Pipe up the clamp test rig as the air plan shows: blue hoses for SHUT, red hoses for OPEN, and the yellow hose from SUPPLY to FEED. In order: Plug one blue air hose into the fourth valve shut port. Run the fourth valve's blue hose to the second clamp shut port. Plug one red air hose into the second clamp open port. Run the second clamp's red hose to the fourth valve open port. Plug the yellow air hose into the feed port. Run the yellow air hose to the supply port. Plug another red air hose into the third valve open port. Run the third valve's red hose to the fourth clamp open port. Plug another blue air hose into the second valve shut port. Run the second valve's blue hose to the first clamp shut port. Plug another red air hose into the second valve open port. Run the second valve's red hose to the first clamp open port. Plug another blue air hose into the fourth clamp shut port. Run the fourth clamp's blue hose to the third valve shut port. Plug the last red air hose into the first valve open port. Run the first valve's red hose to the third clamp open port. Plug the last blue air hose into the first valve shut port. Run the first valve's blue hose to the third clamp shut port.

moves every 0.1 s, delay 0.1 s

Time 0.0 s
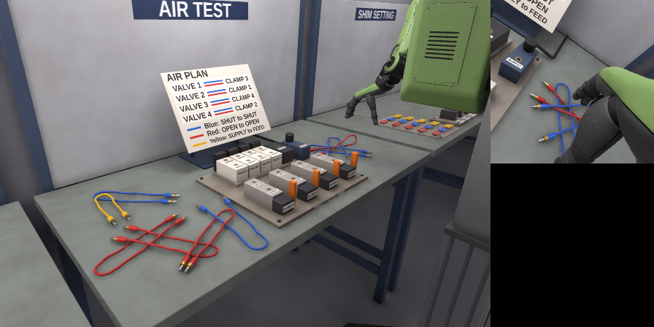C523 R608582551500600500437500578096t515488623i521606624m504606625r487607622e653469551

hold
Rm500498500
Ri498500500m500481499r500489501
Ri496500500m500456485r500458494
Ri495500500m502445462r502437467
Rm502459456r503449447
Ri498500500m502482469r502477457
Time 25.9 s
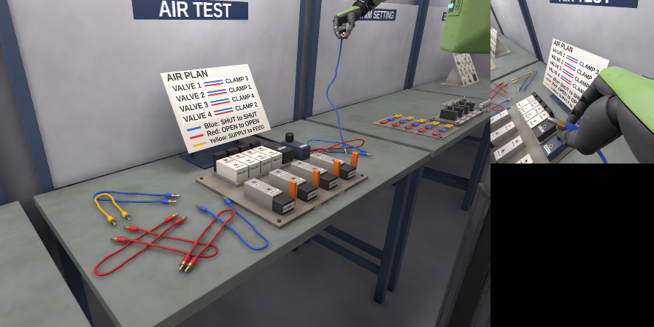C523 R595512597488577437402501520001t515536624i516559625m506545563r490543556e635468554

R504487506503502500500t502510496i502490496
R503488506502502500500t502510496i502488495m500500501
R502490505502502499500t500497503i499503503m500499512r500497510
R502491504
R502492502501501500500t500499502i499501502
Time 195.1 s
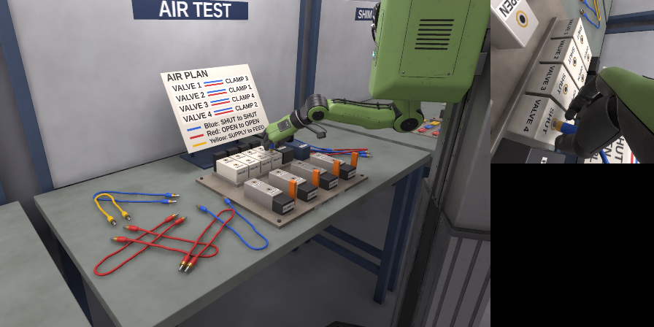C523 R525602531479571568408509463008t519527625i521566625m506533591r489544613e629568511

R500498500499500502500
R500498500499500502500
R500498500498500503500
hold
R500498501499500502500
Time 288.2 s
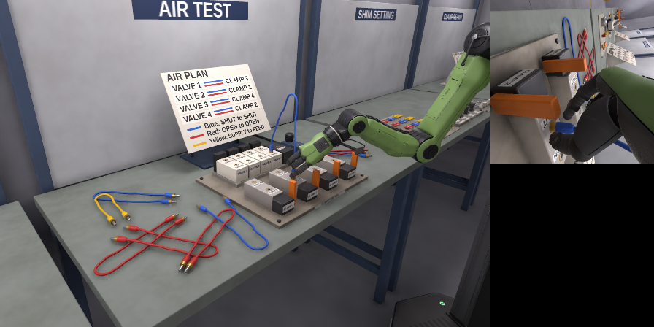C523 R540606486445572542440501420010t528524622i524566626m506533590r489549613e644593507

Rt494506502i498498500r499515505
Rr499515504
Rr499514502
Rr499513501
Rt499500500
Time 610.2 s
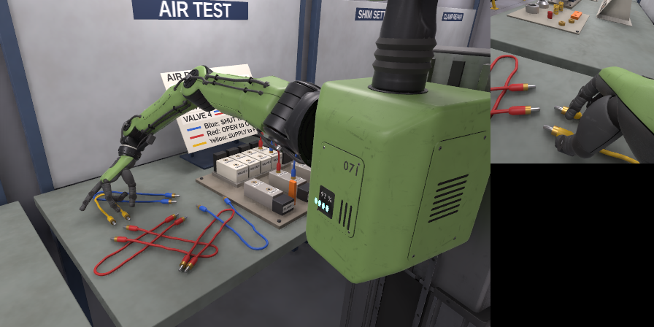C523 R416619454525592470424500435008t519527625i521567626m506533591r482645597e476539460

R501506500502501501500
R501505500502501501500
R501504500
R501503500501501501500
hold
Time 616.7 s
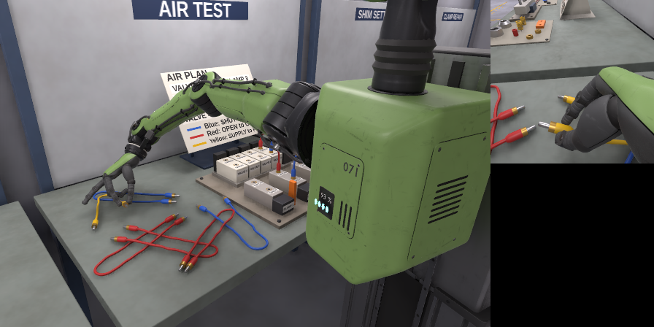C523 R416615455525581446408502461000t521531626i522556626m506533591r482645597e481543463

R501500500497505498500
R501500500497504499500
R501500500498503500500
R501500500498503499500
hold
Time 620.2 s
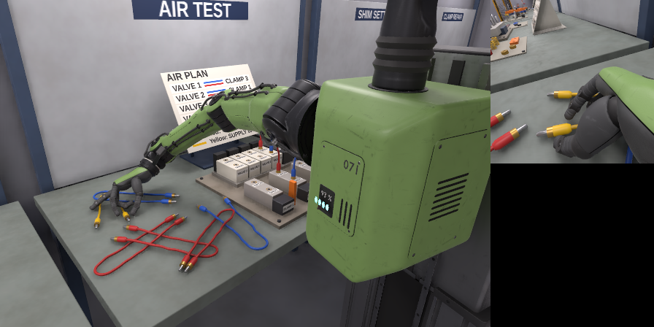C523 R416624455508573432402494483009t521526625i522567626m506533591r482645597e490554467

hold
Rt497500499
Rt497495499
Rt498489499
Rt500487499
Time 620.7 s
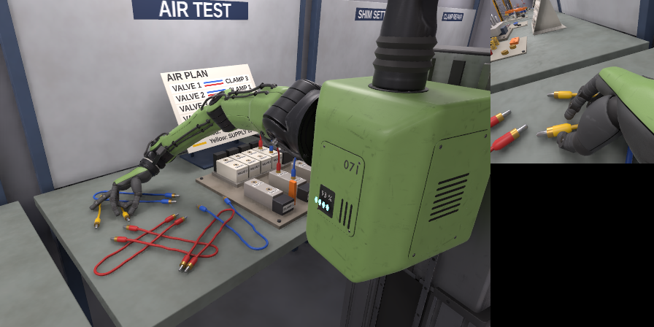C523 R416624455508573432402494483004t519531624i522567626m506533591r482645597e490554467

Rt501488499
Rt502494500
Rt502502500
R500498500t496504500
R500495500499499500500t492504500
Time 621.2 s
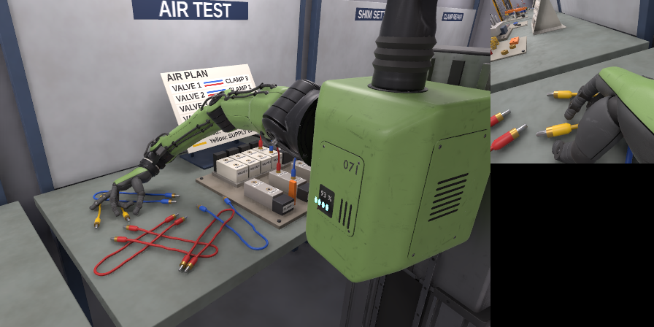C523 R416624455508573432402494483016t521520623i522567626m506533591r482645597e490554467

R499494499t491502500
R500495499499499499500
Rt497501499
hold
R500500500
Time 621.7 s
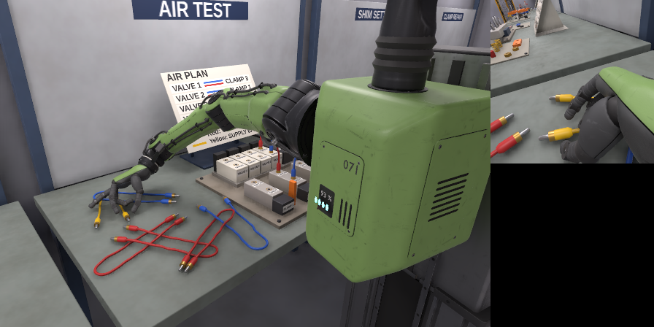C523 R416622455510572431402495481011t511524622i522567626m506533591r482645597e489553467

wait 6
R500496499501497500500
R500491499502495501500
R499487499502493501500
R499485499503492501500
R499482498504490501500
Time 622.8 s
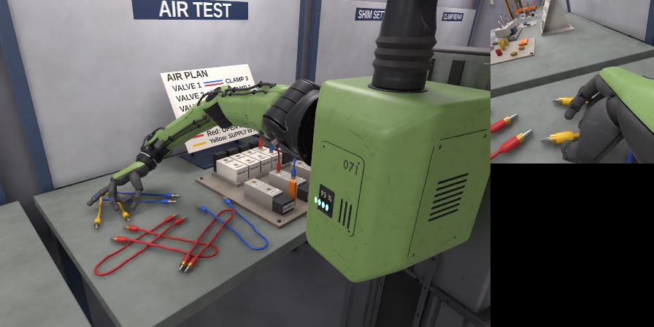C523 R416619455513573433403495475011t511524622i521567626m506533591r482645597e488551466

R499480498504489500500
R500481498503489500500
R500483498503491500500
R500486499502492500500
R500489499502494500500
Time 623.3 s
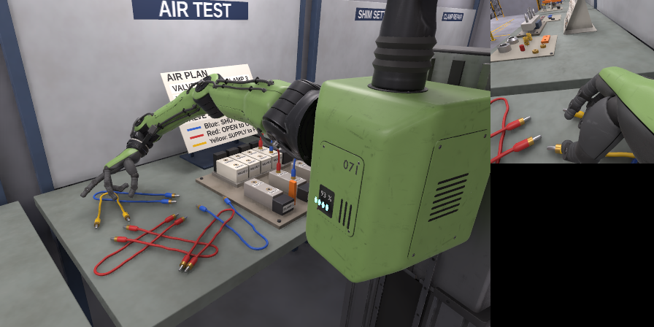C523 R416610454524578442410496457011t511524622i521567626m506533591r482645597e482543464

R500491499502495500500
R500491499502495500500
R500494499
R500498499500499500500
hold
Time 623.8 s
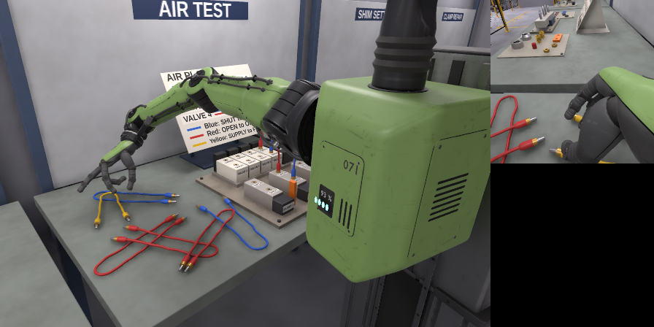C523 R416605454529580447414497449011t511524622i521567626m506533591r482645597e479540462

hold
Rt505501502i499499499
Rt508502503
Ri500499500
Rt504502501
Rt502502500
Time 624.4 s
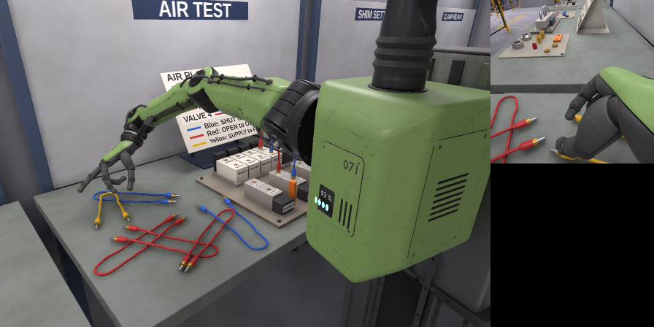C523 R416605454529580447414497449009t518526625i521566625m506533591r482645597e479540462

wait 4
R500502500
R500508500e500509500
R500516500e500518500
R499523500e500522500
R499526500e501523500
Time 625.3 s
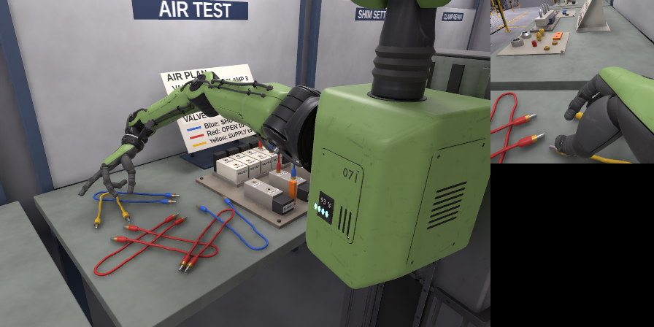C523 R417609454529580447414497449008t519527625i521566626m506533591r482645597e479544462

R500527500e501523501
R500523500e500522500
R500517500e499520499
R499510500e499514499
hold
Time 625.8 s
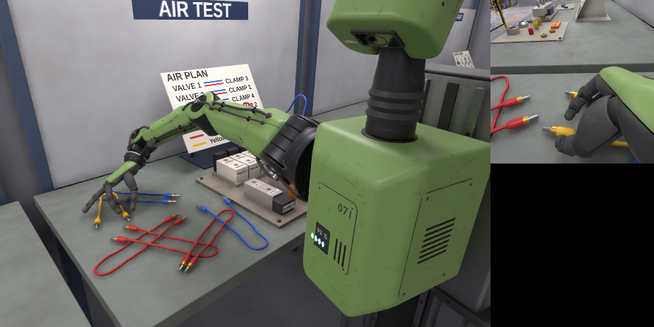C523 R417622454529580447414497449008t519527625i521566626m506533591r482645597e479556462

hold
R501499500
hold
hold
hold
hold
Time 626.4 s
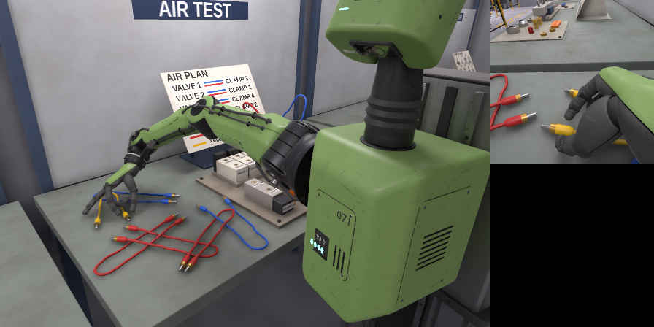C523 R416622454529580447414497449008t519527625i521566626m506533591r482645597e479558462

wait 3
R501502499
R501504498
R501504498
R501504499
hold
Rt500499500
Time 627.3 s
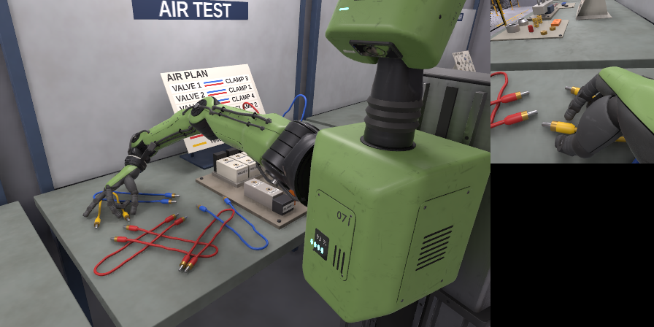C523 R417624454529580447414497449007t520527625i521566626m506533591r482645597e479558462

R500501499500500500500t499498500
Rt500498500
hold
hold
Rt501499501
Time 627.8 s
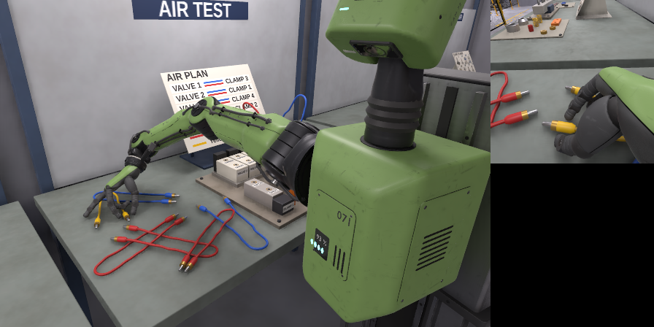C523 R417624454529580447414497449008t521527624i521566626m506533591r482645597e479558462

Rt502491500i500494500
Rt502507501
R500500500t500509500
Rt497510500
Rt495505500
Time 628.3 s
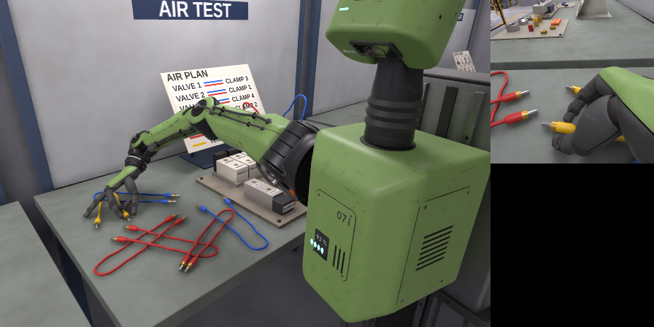C523 R417624454529580447414497449003t523529625i521560626m506533591r482645597e479558462

Rt495503500
Rt494503500
Ri499498499
hold
Rt496502499i499497499
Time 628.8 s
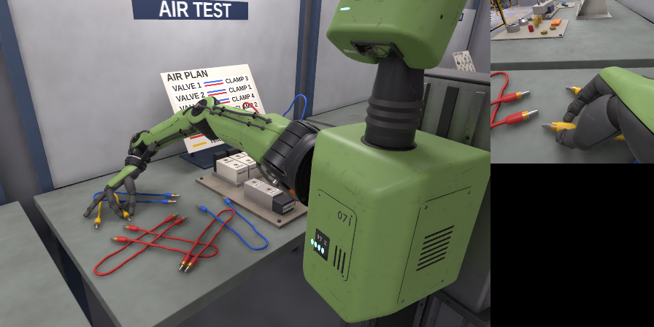C523 R417624454529580447414497449000t520534626i521560626m506533591r482645597e479558462

Rt497502499i500497499
Rt498502499i501496499
Rt499501500
Ri501497500
Rt500501500
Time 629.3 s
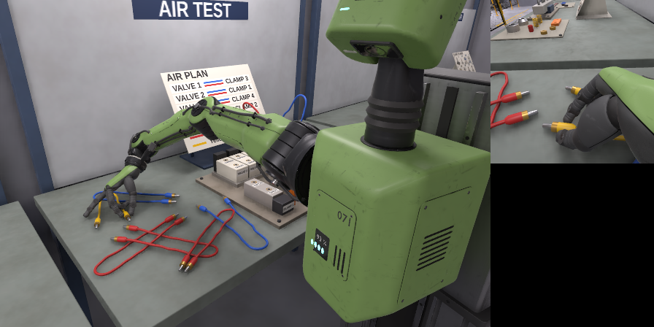C523 R417624454529580447414497449000t521534625i521559625m506533591r482645597e479558462

hold
Rt500501500i499498500
Ri498498499
Ri498499499
Ri498501499
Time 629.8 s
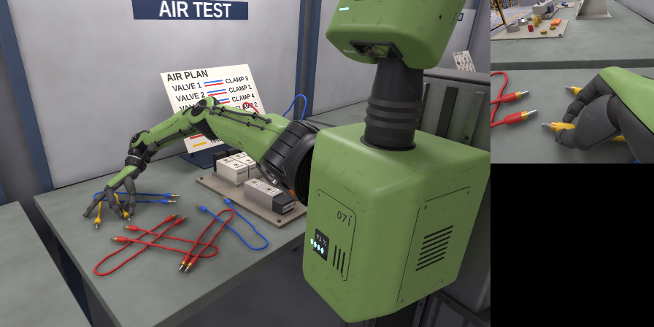C523 R417624454529580447414497449000t522533626i521559626m506533591r482645597e479558462

Rt498502500i499501499
Ri501501499
Rt498501499i503499499
Rt497501499i503498500
Ri503496500
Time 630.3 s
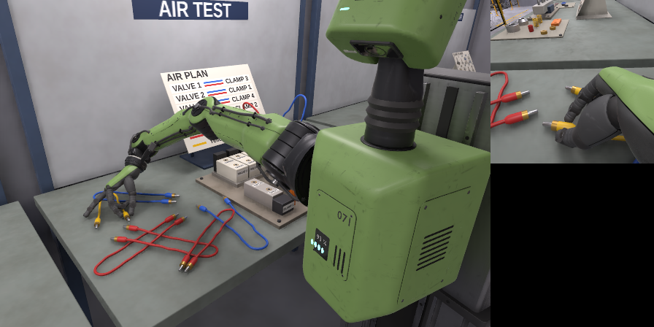C523 R417624454529580447414497449000t521534626i521561625m506533591r482645597e479558462

Ri501493500
Ri499493500
Ri496495500
hold
Ri497499499
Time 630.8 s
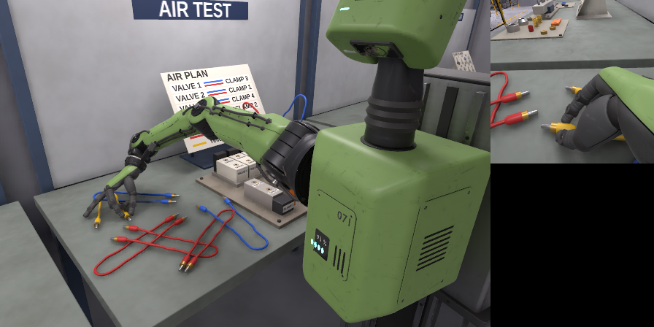C523 R417624454529580447414497449000t521533625i522558626m506533591r482645597e479558462

R500499501t499502500i497507500
R500498501t500502500i498508500
R500497500500499500500t501502500i501508500
R500497499t500502500i502499499
R500498499500500500500i503495499
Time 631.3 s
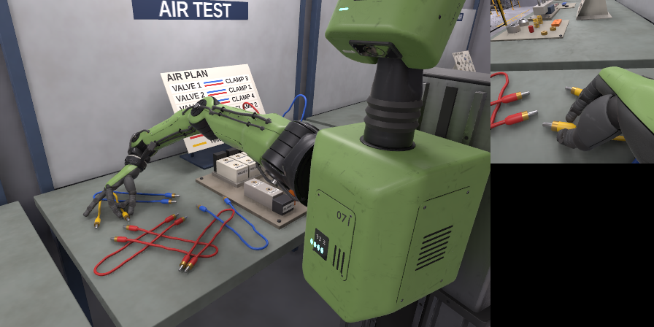C523 R417623454529580447414497448000t520535625i518565626m506533591r482645597e479558462

hold
Ri500497500
Ri500498500
hold
hold
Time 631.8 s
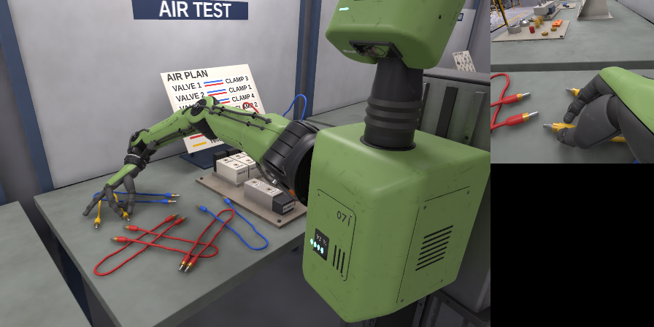C523 R417623454529579447414497448000t520536625i521560626m506533591r482645597e479558462

hold
R500498500
R500493500e500493500
R500486500e500486500
R501483499e500482500
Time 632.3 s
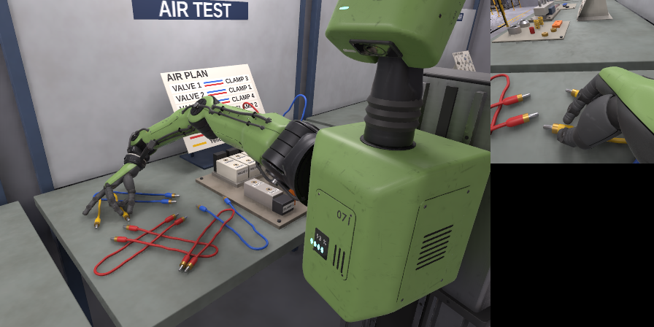C523 R417622454530579447414497448000t520536625i521559625m506533591r482645597e479557462

R501486499e500486500
hold
R500499500
hold
hold
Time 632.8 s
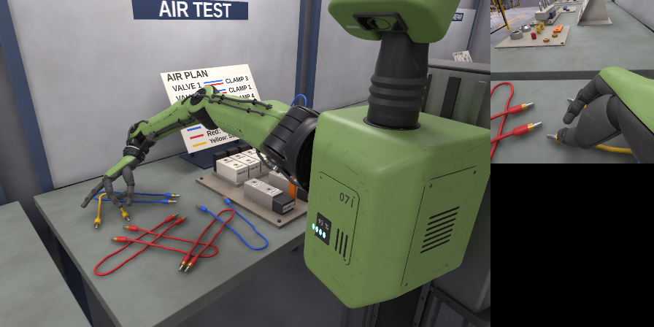C523 R417616454530579447414497448000t520536625i521559625m506533591r482645597e479551462

hold
hold
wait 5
R500497500e500497500
R500491500e500491500
R501485499e500485500
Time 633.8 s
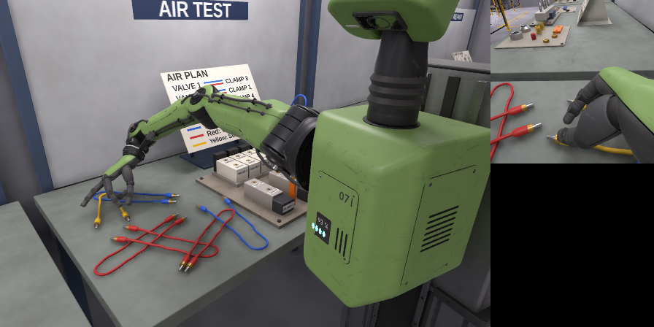C523 R417615454529579447414497448000t520536625i521559625m506533591r482645597e479551462

R501480499e500480500
R501475500e500478500
R501472500e499477499
R500474499e499477499
R501476499e499478500
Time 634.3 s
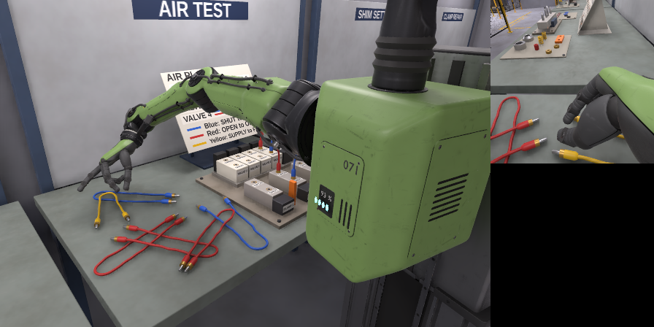C523 R417603454530579447415497448000t520536625i521559625m506533591r482645597e478540462

R501477499e500478500
R501477499e500478500
R501478499e500478500
R501477499e500478500
R501476500e500478500
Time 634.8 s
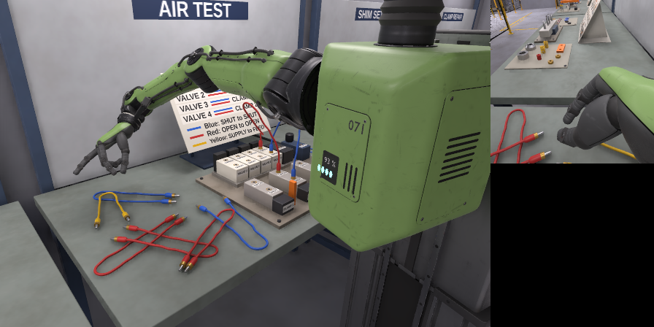C523 R417590454530579447415497448000t520536625i521559625m506533591r482645597e478527462

R501476500e500478500
R501478499e500478500
R501480499e500479500
R501484499e501480501
R501489499
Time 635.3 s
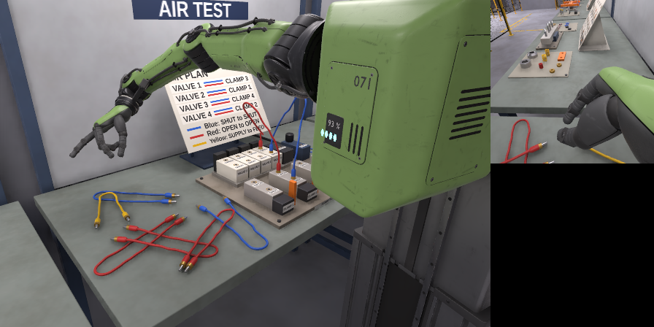C523 R417578454530579447415497448000t520536625i521559625m506533591r482645597e478515462

hold
hold
hold
hold
hold
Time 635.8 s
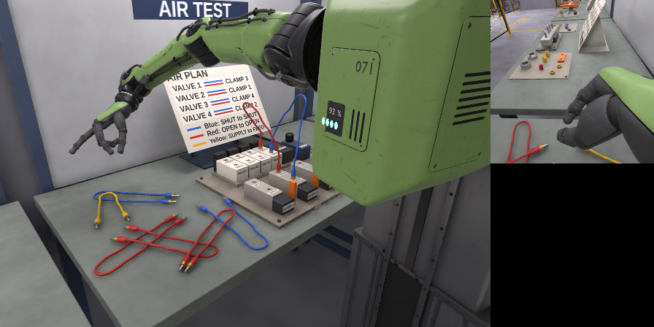C523 R417577454529579447414497448000t520536625i521559625m506533591r482645597e479511462

Ri500501500
Rt499494501i500508502m500500498r500498503
Rt497479502i498524503m500502497r501477517
Rt496463500i496537500m500506489r504424518
Rt496459497i495536496m500507489r507402481
Rt498471495i496523495m500507488r506425453
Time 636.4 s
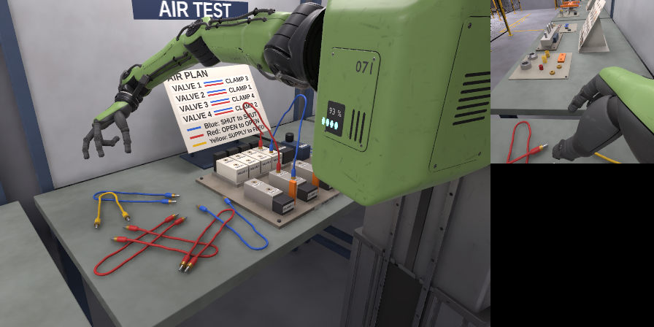C523 R417577454529580447414497448039t517510627i519590628m506537583r485592620e479511462

Rt499485497
Rm500503496
Rr500499493
Rr500501495
hold
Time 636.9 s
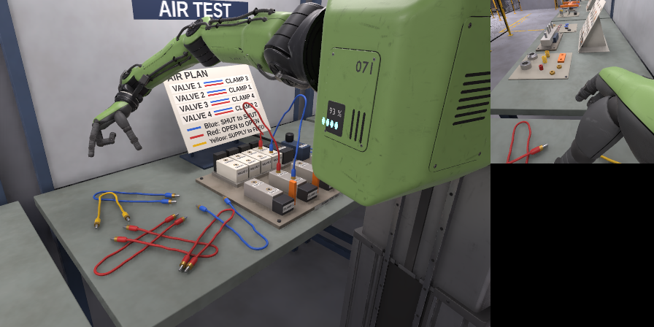C523 R417577454529580447414497448071t515488623i516605623m506544574r490539569e479511462

hold
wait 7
R500504500501500501500t500505501i499496501
R500508499502500501500t500514502i499484501
R500512499503499502500t500516499i500482496
R500514499504499503500t500513496i500485493
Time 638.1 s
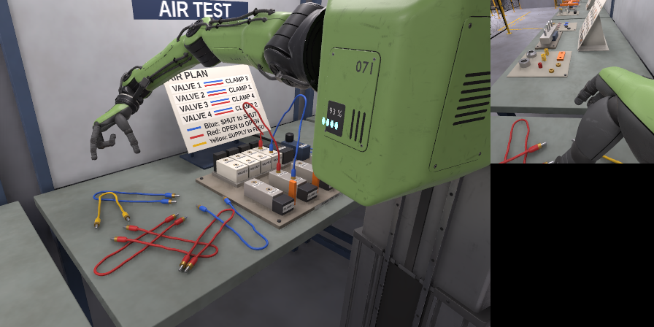C523 R417579454529581449414497448057t515497625i515595625m506544574r490541566e479511462

R500517499505498503500t500510490i501487483
R500520499507498504500t501511484i501489487
R500523498508499505500t501510486i502490491
R501525498508499505500t501511491i501491498
R501527498509498506500t501510497i501495500
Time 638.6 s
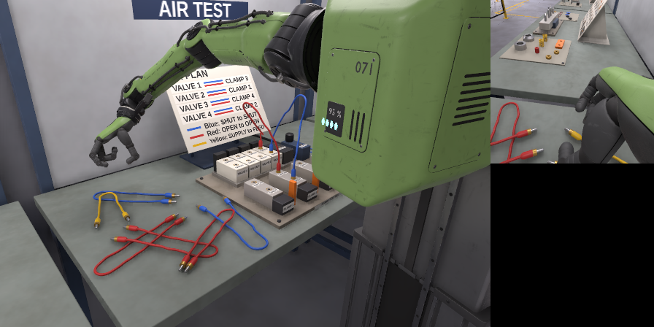C523 R417590453523588459416497445028t516516608i517574607m506544574r490541566e479512463

R500528498510498506500t500505499i500495500
R500527498511499506500i500497500
R500525499510499506500
R501522498509499506500t500501500
R501520498509500506500t501504500i500499500
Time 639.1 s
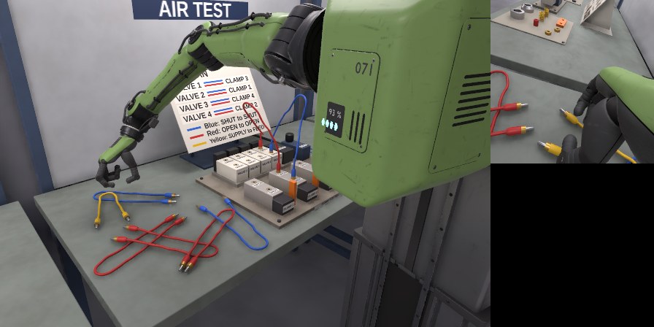C523 R417605453514596477418498443018t516523606i517568608m506544574r490541566e480514463

R500517498508501505500t501503500
R501514498507501504500i500497499r500500499
R500512499507500504500t500502500i500499500r500499500
R500511499506500504500t500501500i500498500
R501510498505501503500i500501500
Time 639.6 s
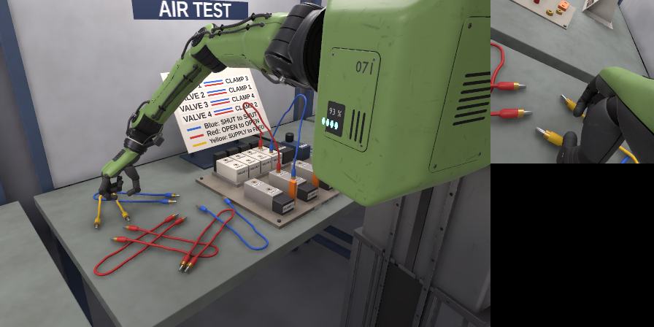C523 R417614453505599491418499443013t517527606i517566607m506544574r490540566e482515464

R501508499505501502500
R501506499504500502500
R501505499503500502500
R501505499503501502500
R500504499
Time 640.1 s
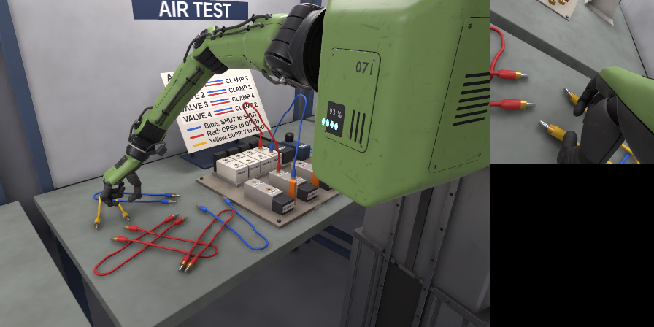C523 R417618453501600498417500444013t517527606i517567607m506544574r490540566e483516465

R500501499501500500500
hold
hold
hold
hold
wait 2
